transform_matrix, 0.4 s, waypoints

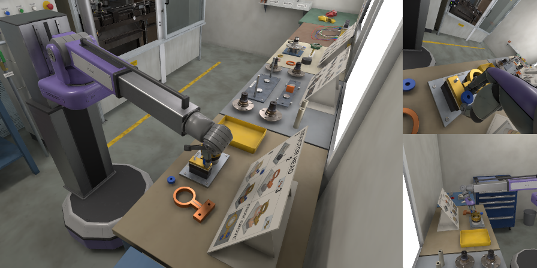R 727 -38 954, -1 0 -100, -52 85 0, 27, tips 14 25 122, 25 67 123, 7 68 123, -8 28 66, -17 31 57. Camera 1012 -617 1594, -37 69 -62, 86 51 4
matrix: -0.853 -0.523 -0.006 0.727 -0.523 0.853 0.000 -0.038 0.005 0.003 -1.000 0.954; gripper: 0.027; thumb: 0.014 0.025 0.122; index: 0.025 0.067 0.123; middle: 0.007 0.068 0.123; ring: -0.008 0.028 0.066; little: -0.017 0.031 0.057

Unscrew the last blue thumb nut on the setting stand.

matrix: -0.931 0.365 -0.005 0.726 0.365 0.931 -0.002 -0.037 0.004 -0.003 -1.000 0.953; gripper: 0.038; thumb: 0.015 0.021 0.122; index: 0.024 0.074 0.123; middle: 0.007 0.074 0.123; ring: -0.009 0.029 0.071; little: -0.017 0.031 0.064
